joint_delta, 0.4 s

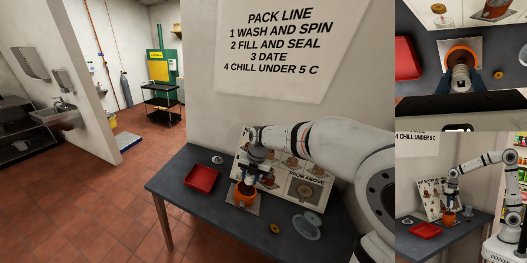R joints -24 8 113 0 59 24, 452 175 137, 0 0 -100, 0 -100 0, 36. Torso joints 433. Base. Camera 4 193 609, 76 40 -51, 47 -89 0

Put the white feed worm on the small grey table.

R501493490499517499494
